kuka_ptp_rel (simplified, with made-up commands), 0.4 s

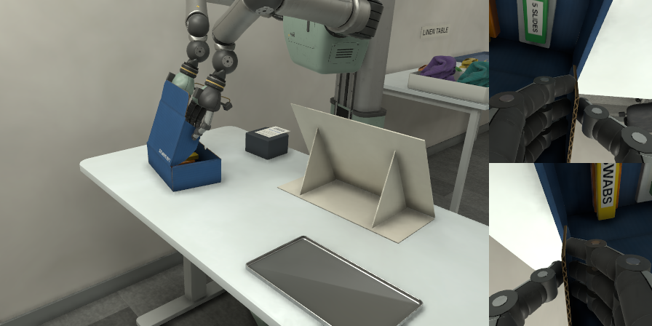R joints 103 27 -117 115 -62 -25 83, 558 -103 923, 46 4 -89, -3 100 3, 0, tips 0 -11 145, 23 4 146, 0 4 147, -23 5 147. L joints 104 20 -118 118 -73 -25 115, 526 110 921, 45 10 -89, -30 95 -4, 0, tips 0 9 145, 23 -4 146, 0 -6 146, -23 -6 146. Torso joints 745. Base. Camera 823 1363 1361, -32 -87 -38, -94 34 2

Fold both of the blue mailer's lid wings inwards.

R: PTP_REL {A1 -0.90, A2 1.03, A3 -0.94, A4 2.67, A5 1.35, A6 -5.17, A7 0.84}
L: PTP_REL {A1 -0.35, A2 -2.19, A3 -1.54, A4 1.73, A5 -1.18, A6 -3.84, A7 5.02}
